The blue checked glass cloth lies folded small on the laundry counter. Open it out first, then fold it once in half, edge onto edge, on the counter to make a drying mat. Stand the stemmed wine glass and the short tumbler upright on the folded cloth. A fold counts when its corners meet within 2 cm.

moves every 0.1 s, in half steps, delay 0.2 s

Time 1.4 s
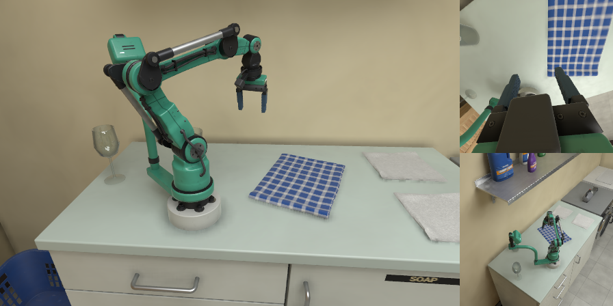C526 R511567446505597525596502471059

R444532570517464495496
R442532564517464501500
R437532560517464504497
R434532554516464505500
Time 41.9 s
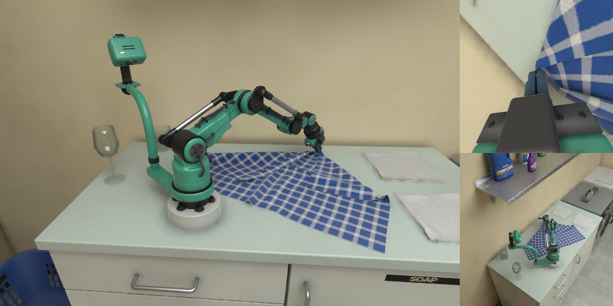C526 R583621485541582540441557443002

R505494507
hold
R502498501
hold
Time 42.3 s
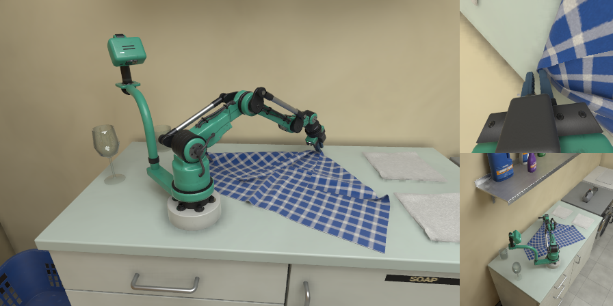C526 R584620486541582540441557443027

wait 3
R495480496
R491458493
R482436483
R472428478499496502500
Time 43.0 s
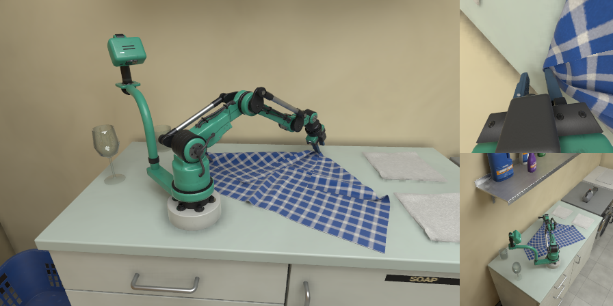C526 R583617485541582540442557443027

R461446472493484502500
R454474471489474501503
R450496470486468502500
R445504469483466502504
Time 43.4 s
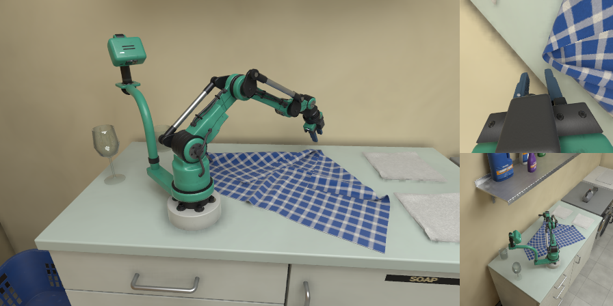C526 R576605480538584540446555437027

R442506467483468502500
R442506467485468503505
R442506467483468505500
R443506465482466503500
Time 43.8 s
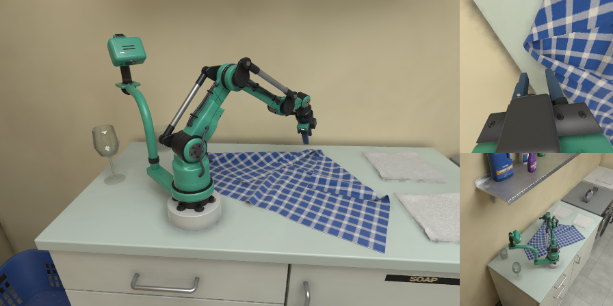C526 R564605474527588538462546420032

R443506465483466502500
R442506464485468503503
R442506464485468503500
R442506464483466502500
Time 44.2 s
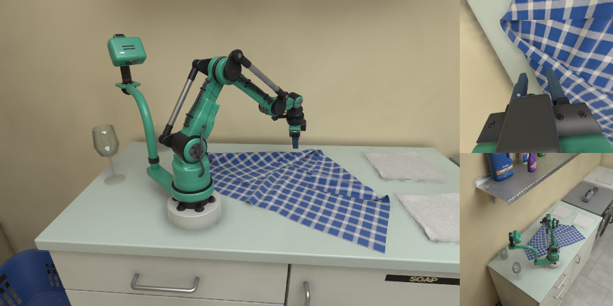C526 R551607466515594532485534407035

R443506465483466502500
R443506465483468505503
R443506465483468505500
R442506464485468503500
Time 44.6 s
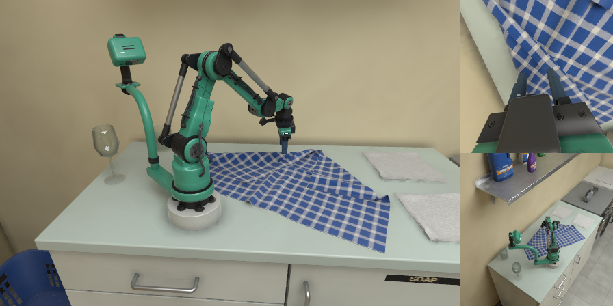C526 R540608460508597525505524403038

R445506464485466503500
R445506464483466502500
R446504465483468502500
R445504464485468503504
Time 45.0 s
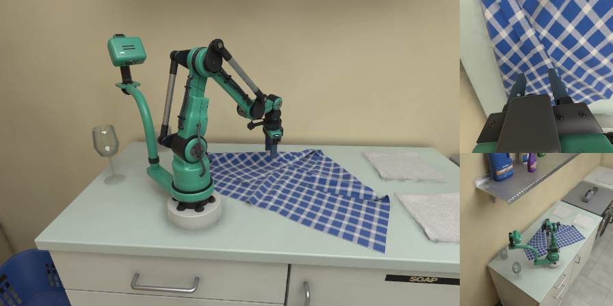C526 R526609451500599513531512406038

R446504465485470503500
R449504467485470503500
R460504473488476503500
R472502480492482501500
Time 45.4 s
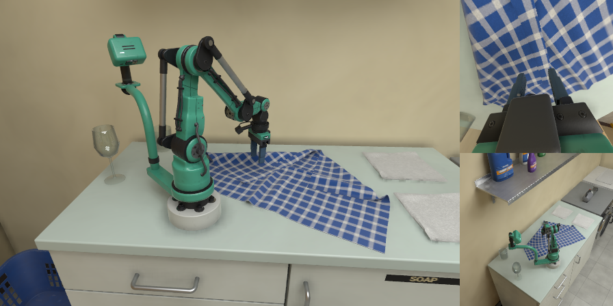C526 R516610445497600503549504413042

R486502489
R495500496
hold
hold
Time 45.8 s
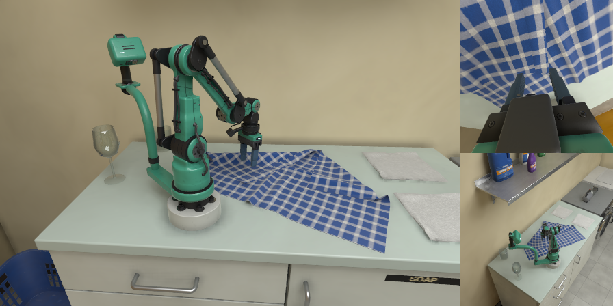C526 R511610442496600497558500418042

R495522493500500503493
R488542486499502504488
R488554483
R490556484500502503500
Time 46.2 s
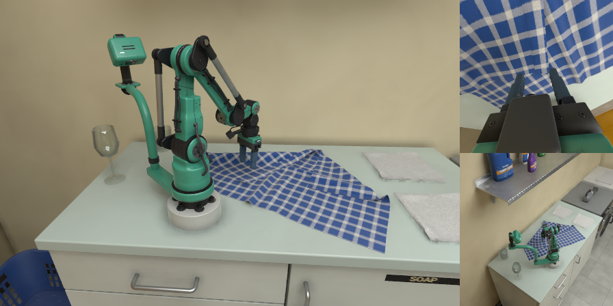C526 R510615440495600497557501418042

R495546491
R497528498
R500512500
R500504500
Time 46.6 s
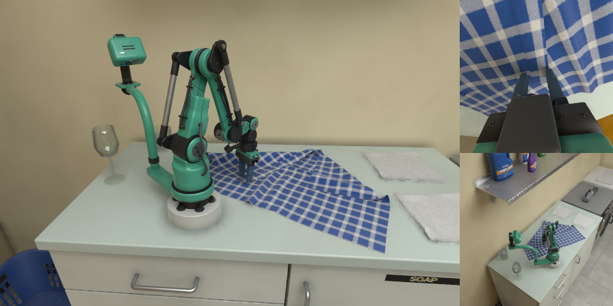C526 R508624438494600497557501418030

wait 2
R500500500500500500493
R501500498500500500485
R502500497
R504500495500500500487
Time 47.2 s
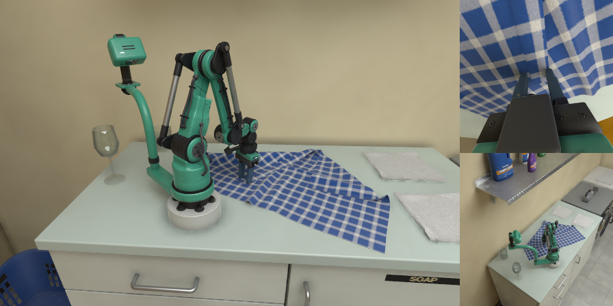C526 R508624438494600497557501418030

R505500494
R505500494500500500495
R505500494
R505498494
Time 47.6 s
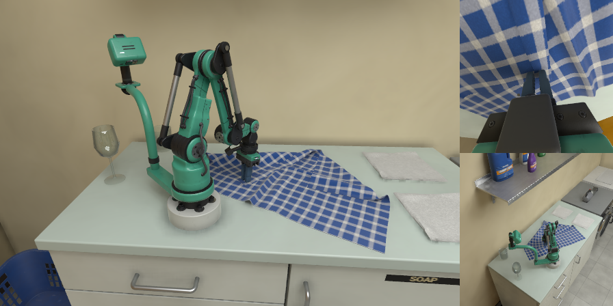C526 R509624437493600497557501418000

R505498494
R504498495
hold
R501500498
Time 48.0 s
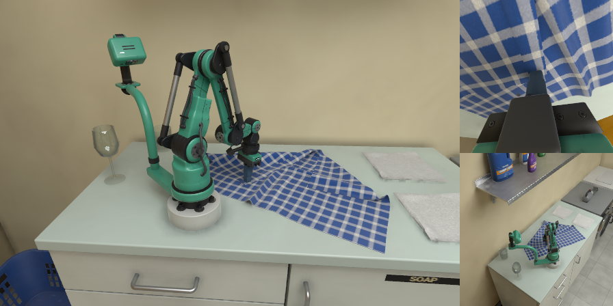C526 R510624436493600497557502418000

hold
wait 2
R500490503500500500512
R502484507501498498529
R506488512502496497500
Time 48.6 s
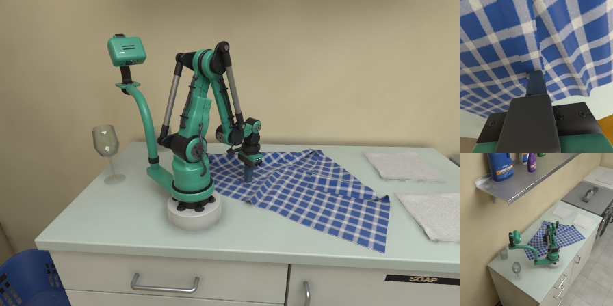C526 R510624435494600497557501418000

R510496516504494495530
R508504512
R503510505
R500514503
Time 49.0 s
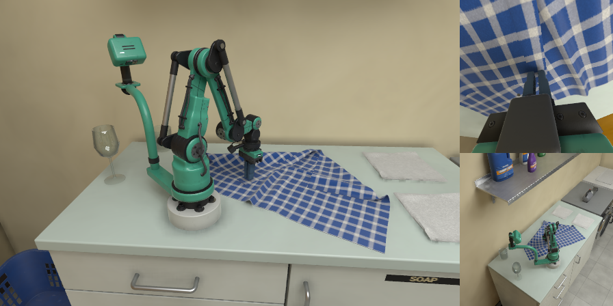C526 R512622438496600499559502419027

R500514500
R500510500
hold
R500500500
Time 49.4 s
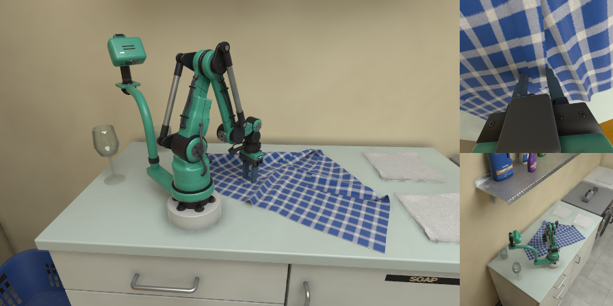C526 R512624438496600499559502419030

hold
R500500500500500500492
R501500498
R501500498500500500485
R502500497
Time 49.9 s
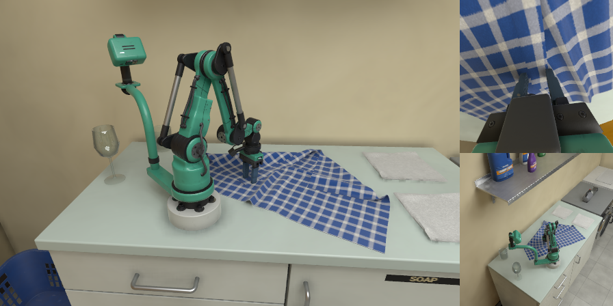C526 R512625438496600499559501419022

R504500495500500500492
R505500494
R505502494501500498495
R505502494
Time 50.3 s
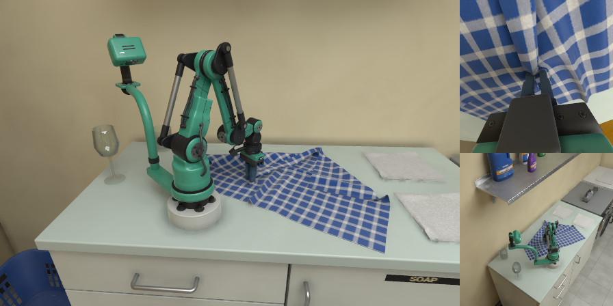C526 R513624437496600499559501419003

R505502494500500500500
R505500494
R504500495
R502500497
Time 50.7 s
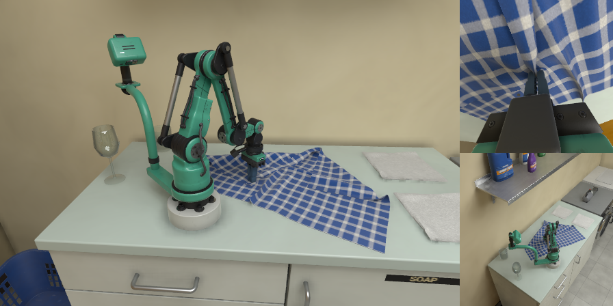C526 R514624436496600499559502419003

hold
hold
R500498500
R502482501
R502466504
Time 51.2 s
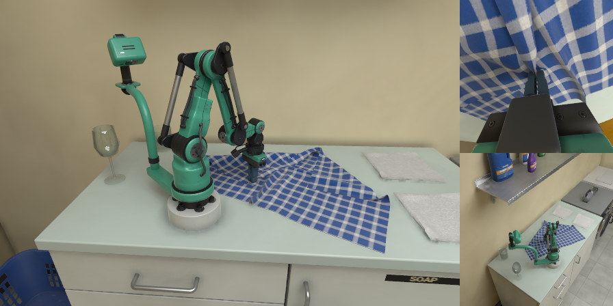C526 R514624436496600499559502419003

R502460504
R502462504
R503476502
R502492501
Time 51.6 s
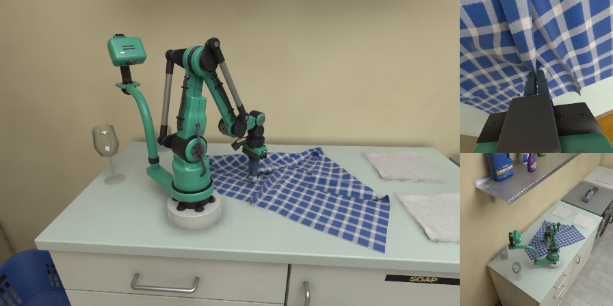C526 R514616437496600499559502419003

hold
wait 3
R494486513500502500500
R490468528501506498500
R487450546501510496500
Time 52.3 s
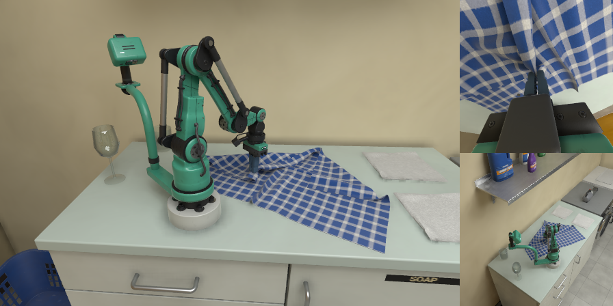C526 R514614438496600499559502419003

R484436559501512496500
R482432568501514496500
R481434575502516497500
R482442583511520499500
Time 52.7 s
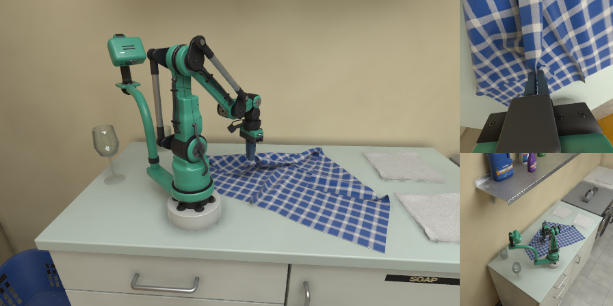C526 R511602449499600500552500415003

R486450588519524502500
R488454595523528503500
R488458598523528503500
R491466598524528502500
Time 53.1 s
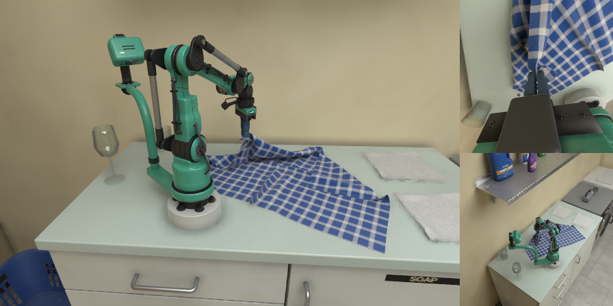C526 R509591468500599510537509408003

R494474595524528502500
R497484590525528504500
R501494588526526506500
R505504581528524507500
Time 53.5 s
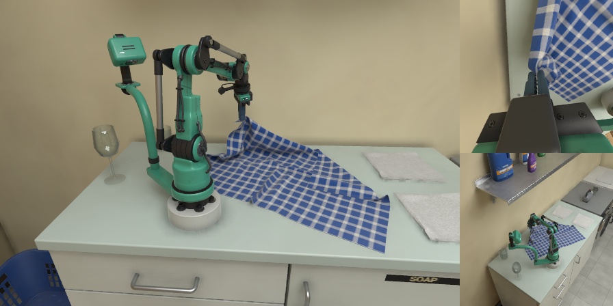C526 R507585485502597524520523405003

R507512575527524508500
R508520560523520506500
R508526547519516505500
R509538533512512504500
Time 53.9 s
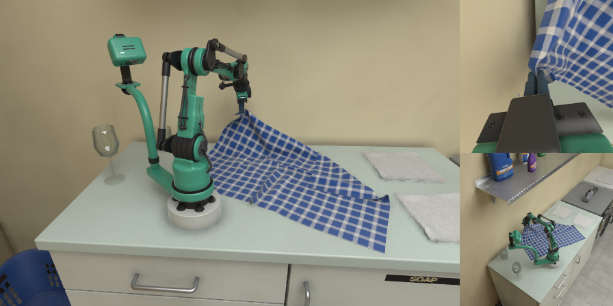C526 R509587503504590543500543410003

R510548523508508503500
R509548515506506502500
R508542509504506501500
R505524504
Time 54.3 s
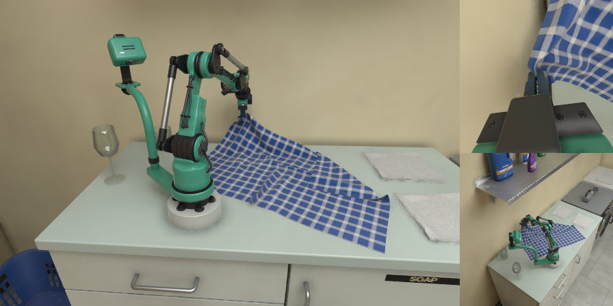C526 R511595508505587549493549413003

R502510501502500501500
hold
hold
hold
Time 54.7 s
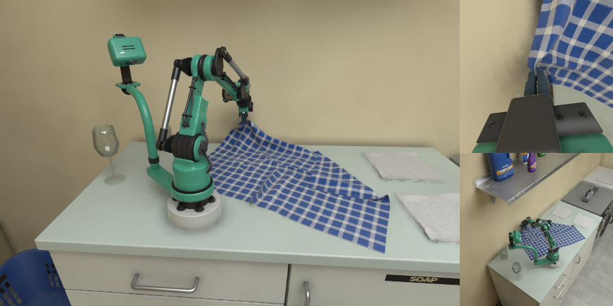C526 R512599509505586550492550414003

hold
R501508496494496498500
R503520490487490497500
R504532485479484494500
R506540479475480493500
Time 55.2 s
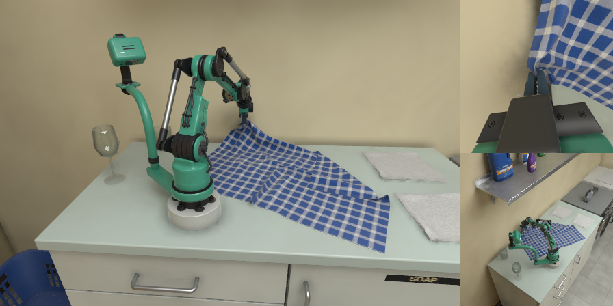C526 R512602508504589545497545411003

R506544474472478493500
R505542468472476493500
R505540465473476496500
R504540460471474498500
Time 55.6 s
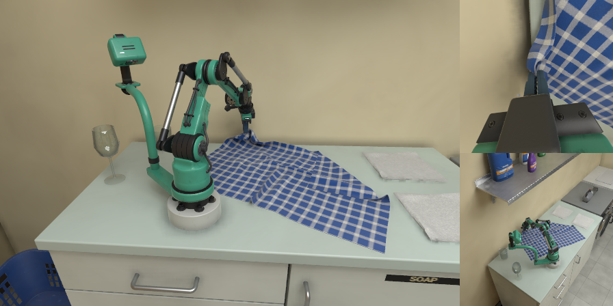C526 R513610503503596529511529405003

R504536460474476497500
R504532463475478496500
R502530468481482498500
R502530471484486500500
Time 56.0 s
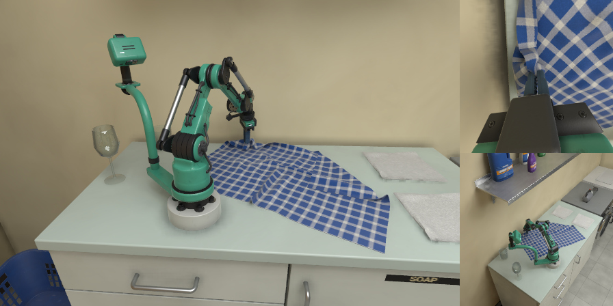C526 R513617495501599511528510405003

R503528474487490500500
R503526477490490500509
R503514480494494501500
R504506485497498500520
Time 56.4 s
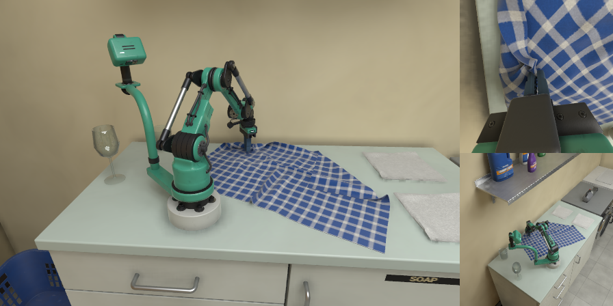C526 R514623489500600501537501407003

R504504488
R506502487
R510500477
R514500470
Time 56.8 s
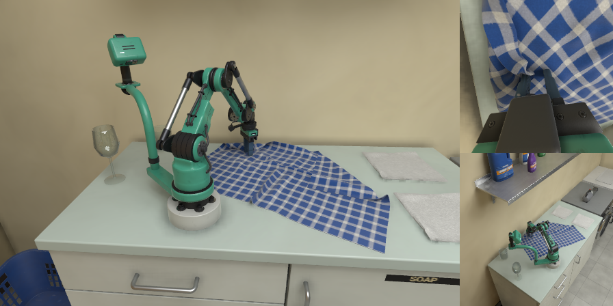C526 R515624486500600500538500408023

R515498466
R513490467
R506464477
R490444490500500500510
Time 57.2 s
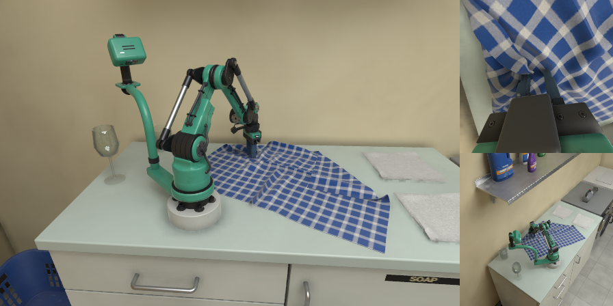C526 R517623479500600500538500407023

R457444486
R424458480500500500518
R409472476
R412480476499500502505
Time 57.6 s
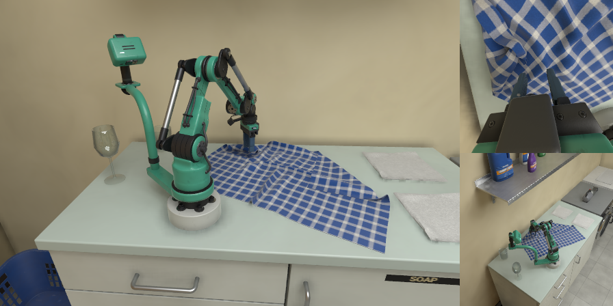C526 R507612475500600500538500408041

R427486480
R447490486
R472494493500500500500
hold
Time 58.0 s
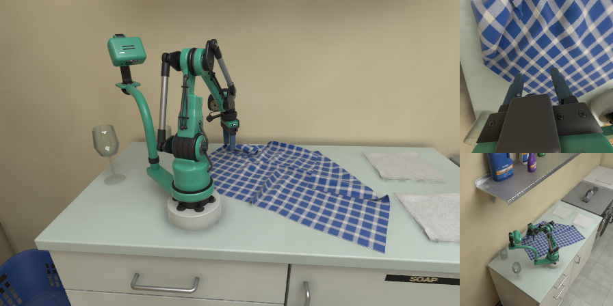C526 R493609472500600500538500408046

hold
hold
R492506494500506500500
R483510486500514500505
R473516476500524500500
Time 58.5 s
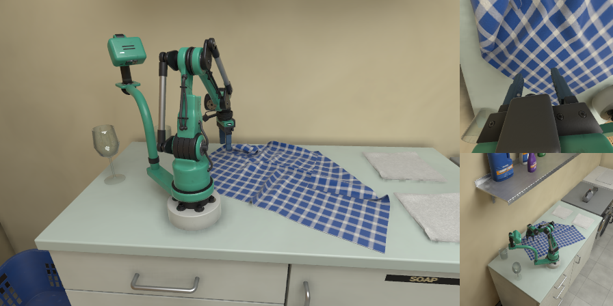C526 R492609472500600500538500407046

R465520470500532500508
R462524467500534500500
R458524466500536500506
R458524466500536500500
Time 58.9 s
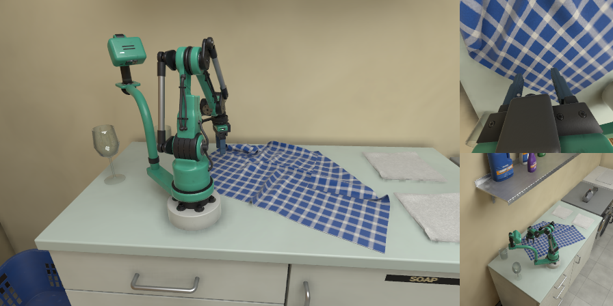C526 R485613466500600500517500401054

R461524466500534500503
R464524469499534502500
R469522475499530502500
R478526483500520500500
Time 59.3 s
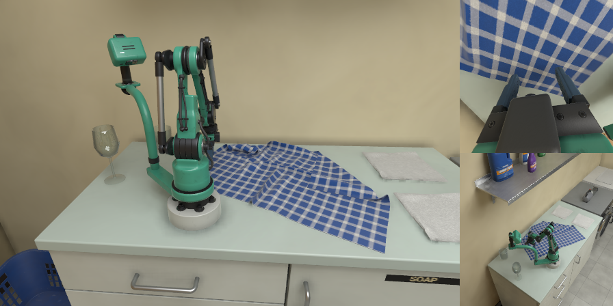C526 R477618460501600500494500400060

R486530489500510500500
R494526495
R497518500
R487508513
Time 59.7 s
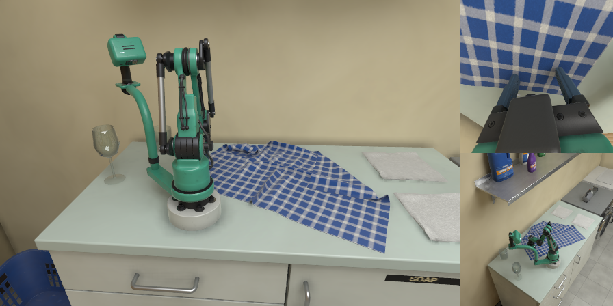C526 R473624456500600500481500402060

R474502523
R469504526
R470500525
R482480516
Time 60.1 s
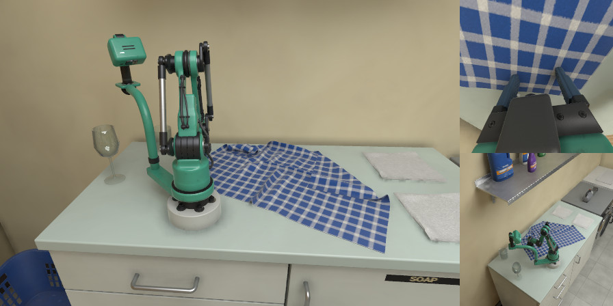C526 R470625459500600500481500402060

R499460504
R532448492500504500500
R565450486500508500500
R589458479500510500500
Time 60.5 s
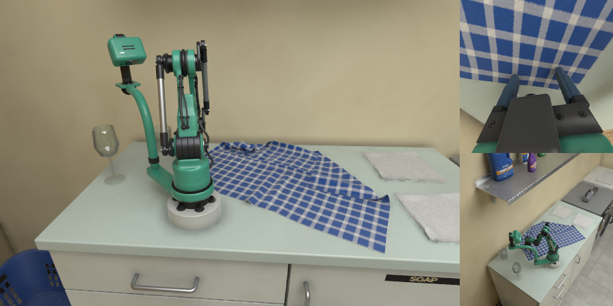C526 R469618462500600500481500402060

R598468476500512500500
R604474475500512500500
R605476474500512500500
R605478471501512498500
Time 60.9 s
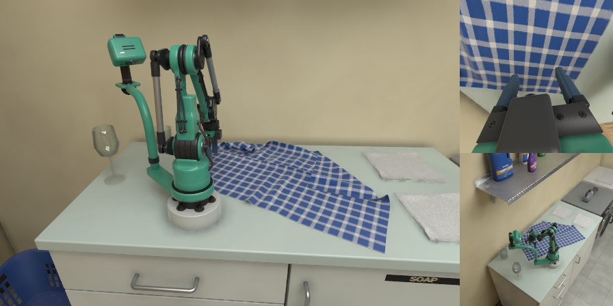C526 R489610456500600500472500404060

R605482471500512497496
R606488470498512499500
R605494468498512499492
R606498464501514498500
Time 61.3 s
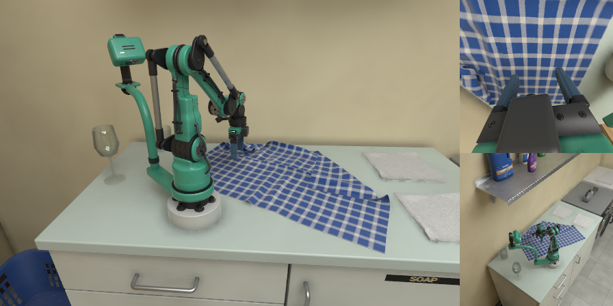C526 R511607450499600500464500407060

R605502461501514498488
R605506461498514499500
R605508461498512499484
R605508461498512499500
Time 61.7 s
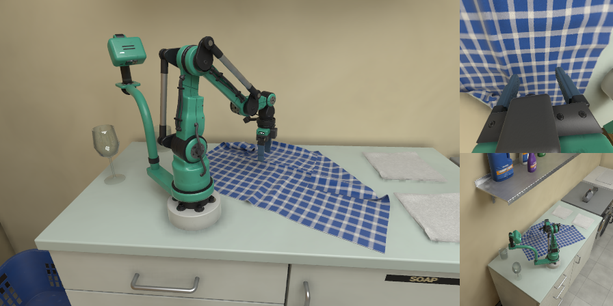C526 R529606443500600501456500410060

R602508461500512497496
R602508461500514497500
R594508465500512500500
R576506471500510500500
